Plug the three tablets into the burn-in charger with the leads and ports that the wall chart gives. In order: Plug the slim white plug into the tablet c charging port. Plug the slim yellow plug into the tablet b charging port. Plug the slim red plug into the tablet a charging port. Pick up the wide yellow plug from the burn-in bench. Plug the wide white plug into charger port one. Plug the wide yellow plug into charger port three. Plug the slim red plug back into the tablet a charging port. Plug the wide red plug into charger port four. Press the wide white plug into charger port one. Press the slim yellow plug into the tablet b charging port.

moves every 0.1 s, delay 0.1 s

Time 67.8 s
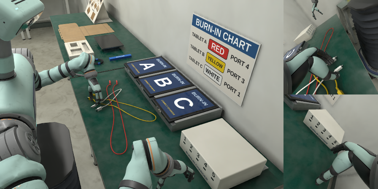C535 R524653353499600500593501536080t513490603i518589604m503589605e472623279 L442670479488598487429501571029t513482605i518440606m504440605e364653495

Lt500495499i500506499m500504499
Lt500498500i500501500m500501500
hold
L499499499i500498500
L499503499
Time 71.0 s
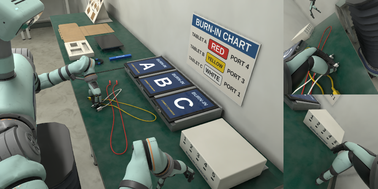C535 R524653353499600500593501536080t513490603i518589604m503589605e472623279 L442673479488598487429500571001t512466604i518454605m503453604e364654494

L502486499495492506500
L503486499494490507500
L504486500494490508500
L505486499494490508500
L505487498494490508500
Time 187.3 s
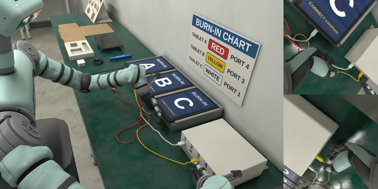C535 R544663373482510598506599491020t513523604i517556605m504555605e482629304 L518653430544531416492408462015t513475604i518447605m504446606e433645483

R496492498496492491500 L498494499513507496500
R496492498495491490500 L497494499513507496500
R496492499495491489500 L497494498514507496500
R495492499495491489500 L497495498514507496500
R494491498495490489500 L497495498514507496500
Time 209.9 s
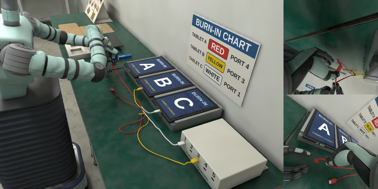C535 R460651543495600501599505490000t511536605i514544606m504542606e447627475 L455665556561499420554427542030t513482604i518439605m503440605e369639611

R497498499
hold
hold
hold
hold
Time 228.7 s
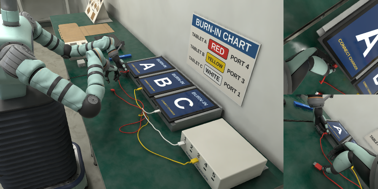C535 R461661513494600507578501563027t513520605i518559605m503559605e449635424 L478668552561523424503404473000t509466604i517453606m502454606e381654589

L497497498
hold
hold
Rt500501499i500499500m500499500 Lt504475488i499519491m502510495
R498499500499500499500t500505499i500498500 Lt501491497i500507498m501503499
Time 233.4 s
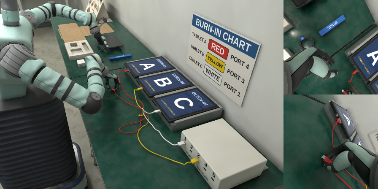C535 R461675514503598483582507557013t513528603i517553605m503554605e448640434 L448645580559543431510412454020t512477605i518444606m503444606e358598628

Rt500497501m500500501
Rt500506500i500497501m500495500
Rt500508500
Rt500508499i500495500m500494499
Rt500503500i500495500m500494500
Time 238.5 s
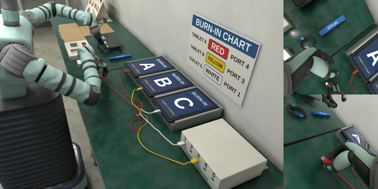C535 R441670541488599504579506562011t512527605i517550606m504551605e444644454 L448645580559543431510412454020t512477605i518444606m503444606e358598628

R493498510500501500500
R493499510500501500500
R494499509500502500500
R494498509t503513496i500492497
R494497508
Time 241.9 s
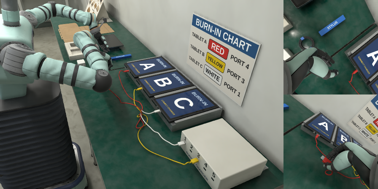C535 R453645517493599510599506511011t514527605i518550606m504550605e460615443 L448645580559543431510412454020t512477605i518444606m503444606e358598628

R516487468500513500500e506459472
R514489470500512501500
R512492473499511501500
R511494476499510500500
R510496478500509500500t501515495i499490496m500495498
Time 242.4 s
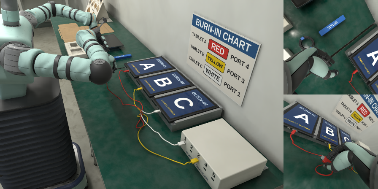C535 R461641501495599512599506489011t514527605i518550606m504550605e461600429 L448645580559543431510412454020t512477605i518444606m503444606e358598628

R507498484500506500500t501513496i499492497m500496498
R503499493499503500500
R500499498
hold
hold
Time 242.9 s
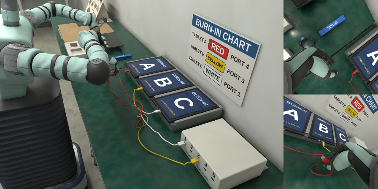C535 R463641497496599511598506483011t514527605i518551606m504551605e460598425 L448645580559543431510412454020t512477605i518444606m503444606e358598628

R499498499
hold
B500493500
B500480500
B500467501
B500456501
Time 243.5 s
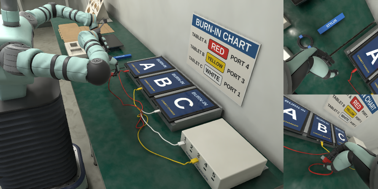C535 R464640493496599511598506483011t514527605i518551606m504551605e461598421 L450645576559542431510411455020t512477605i518444606m503444606e359598624

B500447500
B500442500
B500441500
L498499501 B500443501
B500449501
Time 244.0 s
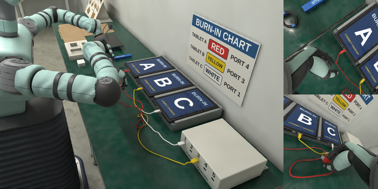C535 R475641463496599511598506483011t514527605i518551606m504551605e471598394 L461645546559543432510412454020t512477605i518444606m503444606e369598597

B500458500
B500469500
B500482500
hold
hold
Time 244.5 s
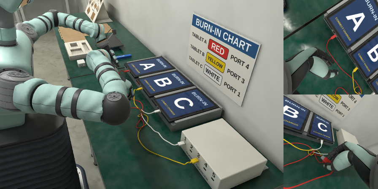C535 R482641447496599512598506483011t514527605i518551606m504551605e479598376 L467645529559543432511412454020t512477605i518444606m503444606e376598578

hold
hold
hold
hold
hold
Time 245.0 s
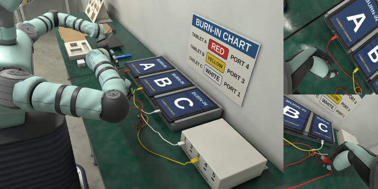C535 R481640448496599511598506483011t514527605i518551606m504551605e479598376 L466645530559543432510412454020t512477605i518444606m503444606e376598578

hold
R503499492
R507499483
R509500479
R510500477
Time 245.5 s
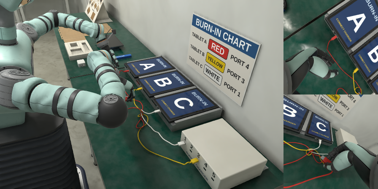C535 R483641443496599511598506483011t514527605i518551606m504551605e477599371 L466645530559543432510412454020t512477605i518444606m503444606e376598578

R511500476500502500500t500513496i499491497m500496499
R511501475500505500500t500514496e490505477
R512502474500508499500t500513496
R513504473500510499500
R514504472500510500500
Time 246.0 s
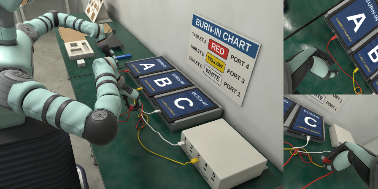C535 R491643428497599512596506472011t513527605i518551606m504551605e471600355 L466645530559543432510412454020t512477605i518444606m503444606e376598578

R515505471500511500500
R516505471500512500500
R517506471499512500500
R516506471499512500500
R516507472500512499500
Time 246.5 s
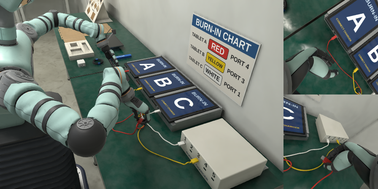C535 R500646412499599512587507452011t513527605i518551606m504551605e464598346 L466645530559543432510412454020t512477605i518444606m503444606e376598578

R516508474500512499500
R516508475500512500500
R515509476500512500500
R515508477500512499500
R515508478500511499500
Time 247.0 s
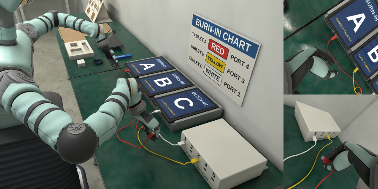C535 R509652398503599513574507433011t513527605i518551606m504551605e460598341 L466645530559543432510412454020t512477605i518444606m503444606e376598578

R515507479499510500500
R514505482500510500500
R513505484500510499500t502514496i500490497m500495498
R513505486499509499500t502513496i500491497
R512504488500508500500
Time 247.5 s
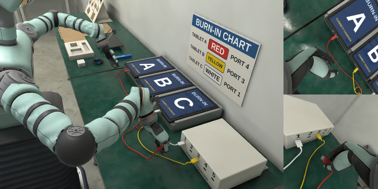C535 R517656389505599512561507421011t513527605i518550606m504551605e460599341 L466645530559543432510412454020t512477605i518444606m503444606e376598578

R511503489500507500500
R509502491500506499500t501513496
R505500495500504499500
hold
hold
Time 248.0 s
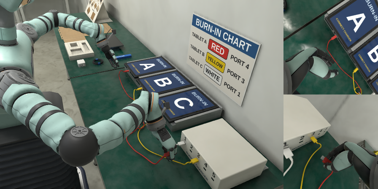C535 R522658385506599511552507415011t513527605i518550606m504551605e461601342 L466645530559543432510412454020t512477605i518444606m503444606e376598578

hold
hold
R502499496
R505499492500501500500
R507499490500502500500
R509500489500503499500
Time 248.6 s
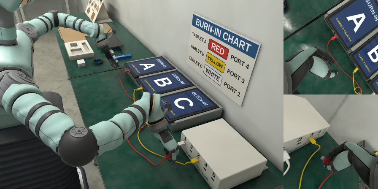C535 R523658382506599511551507415011t513527605i518550606m504551605e461601342 L466645530559543432510412454020t512477605i518444606m503444606e376598578

R511500488500503499500
R512501487500503499500
R513502488499504499500
R514503488499504500500
R515504490500504500500t502513496
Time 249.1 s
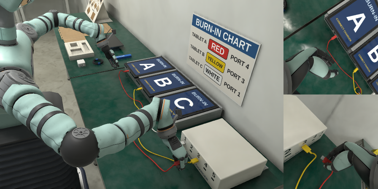C535 R531659376507599510546506411011t513527605i518550606m504551605e462602343 L466645530559543432510412454020t512477605i518444606m503444606e376598578

R515504491500504499500t502515495i499490496
R515504493499504499500t502516495i499489496m500494498
R514504495499504499500t502518494i499488496
R512504498500503499500
R511504499500502499500
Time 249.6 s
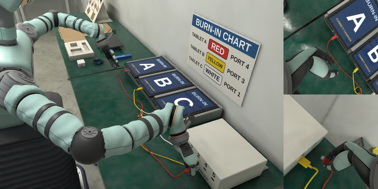C535 R539663372508599509539505408011t513527605i519550606m503551606e465606348 L466645530559543432510412454020t512477605i518444606m503444606e376598578

R510503500t502515495i498490496m500495498
R508503500t502513496i498491497m500496498
R507502501
R505501502i500491497
Rt501513496
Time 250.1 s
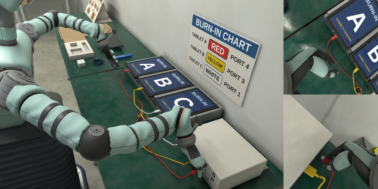C535 R545666372508599509538505408011t514527605i517551606m503550605e468609353 L466645530559543432510412454020t512477605i518444606m503444606e376598578

hold
R499498500
hold
hold
R500499500500500499500
R501499500499499498500
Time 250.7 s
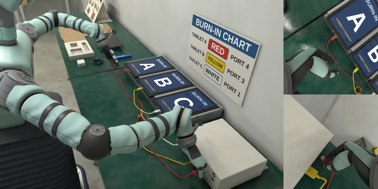C535 R546666372509599509538505408011t514527605i518551606m503551605e468609354 L466645530559543432510412454020t512477605i518444606m503444606e376598578

R501499501499498498500
R502499501
R502499501500498499500
R501499501499498498500
hold
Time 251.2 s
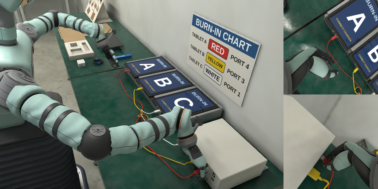C535 R547666372512599508541502409011t514527605i518551606m503551605e468610354 L466645530559543432510412454020t512477605i518444606m503444606e376598578

R499498500
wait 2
Rt500513496
hold
R498498501
hold
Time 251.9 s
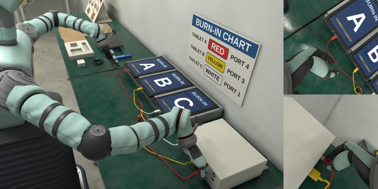C535 R547666373512599508541502409011t513527605i518551606m503551605e468610354 L466645530559543432510412454020t512477605i518444606m503444606e376598578

hold
hold
R500498499
hold
R500498500
R501498501
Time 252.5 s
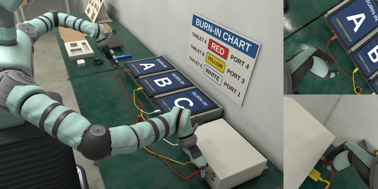C535 R548666373512599508541502409011t513527605i518551606m503551605e469610354 L466645530559543432510412454020t512477605i518444606m503444606e376598578

R501498501
R501498501
R501498501
R501498501
R501499501
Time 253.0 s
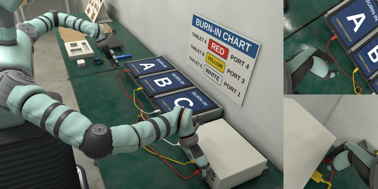C535 R549666373512599508541502409011t513527605i518550606m503551605e469610355 L466645530559543432510412454020t512477605i518444606m503444606e376598578

R501499501
Rt502514496i499490496m501495498
Rt502516495i499489496m501494498
Rt503517494i499488495
hold
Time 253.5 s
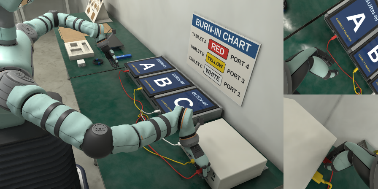C535 R549666373512599508541502409011t512527605i518550606m504551606e470610356 L466645530559543432510412454020t512477605i518444606m503444606e376598578

Rt503521492i499486494m500492496
Rt505531485i499479490m500489494
R500499501t506533483i499477489m500488494
R501499501t506534483
R501498501
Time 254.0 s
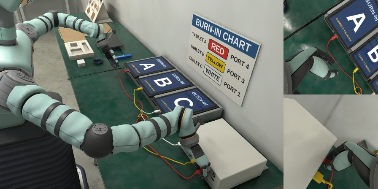C535 R549666373512599508541502409010t512528604i516550605m503551605e470611356 L466645530559543432510412454020t512477605i518444606m503444606e376598578

R502498501
R503499502
hold
R502498501
hold
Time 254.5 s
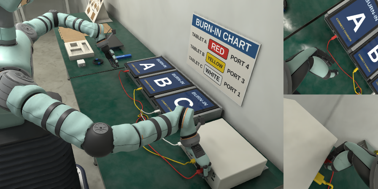C535 R550666373512599508541502409010t510528605i516549605m503551605e470611357 L466645530559543432510412454020t512477605i518444606m503444606e376598578

hold
R501499502
Rt509534482
Rt507527488i500483492m501491496
R499498501t502510497i500494498m500497499
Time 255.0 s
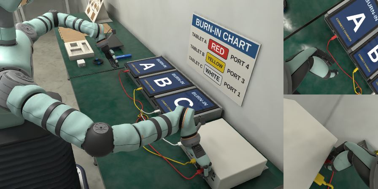C535 R550666373512599508541502409010t510527604i515549605m503551605e470611357 L466645530559543432510412454020t512477605i518444606m503444606e376598578

R497498500t500499500i501500500m500501500
R497499500t500499500i502501500
R497498500t500498500i501501500m500502500
R495498499t500498500i500502500m500502500
R493498498t500494500i500505500m500506500
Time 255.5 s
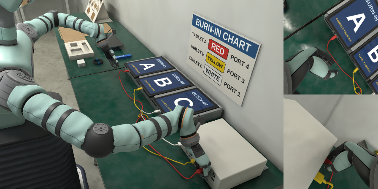C535 R550666374512599508541502409015t510525605i516552606m503553605e470611356 L466645530559543432510412454020t512477605i518444606m503444606e376598578

R493497497t501495500i501506500m500505500
R494497498t502497500i501504500m500503500
R496498498t502500500
Ri501500500
Rt501501500
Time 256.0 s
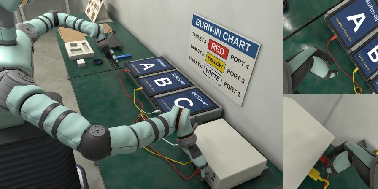C535 R547666373512599508541502409024t512521605i517558606m503558605e468610354 L466645530559543432510412454020t512477605i518444606m503444606e376598578

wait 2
R500499501
R501499502
hold
R500498500
hold
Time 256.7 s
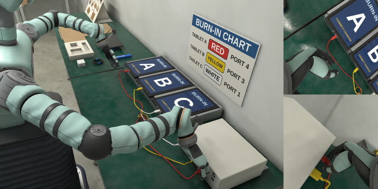C535 R548666373512599508541502409024t512521605i518557606m503558605e469610354 L466645530559543432510412454020t512477605i518444606m503444606e376598578

hold
Rt500504500i500496500m500497500
Rt500506500i500494500m500495500
Ri500494500m500495500
Rt500505500i500494500m500495500
Rt500501500i500497500m500495500
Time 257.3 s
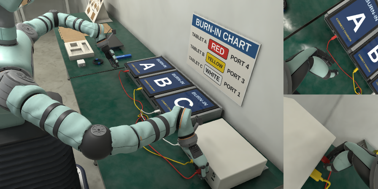C535 R548666373512599508541502409014t512526605i518552606m503552605e469610355 L466645530559543432510412454020t512477605i518444606m503444606e376598578

Ri500499500m500495500
Rt501508498i500494498m501498499
Rt502522492i499485494m501495497
Rt503528488i499482492m501493496
Rt503526489
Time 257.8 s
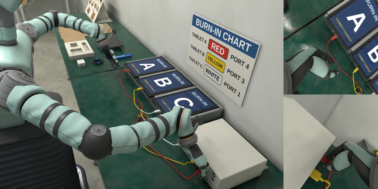C535 R548666373512599508541502409010t512528604i518551606m504550605e469610354 L466645530559543432510412454020t512477605i518444606m503444606e376598578

Ri499482492m500492496
Rt504529486i498478490m500490495
R500498502t505532483i498476488
R501498502t505533483m501491496
R502498502i498475488
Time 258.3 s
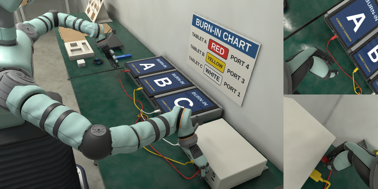C535 R548666373512599507541502409007t512529604i518551606m503548604e469610355 L466645530559543432510412454020t512477605i518444606m503444606e376598578

R503498503
R504498504
R505498504
R505498505t507533482i499474488m501489495
R505498506
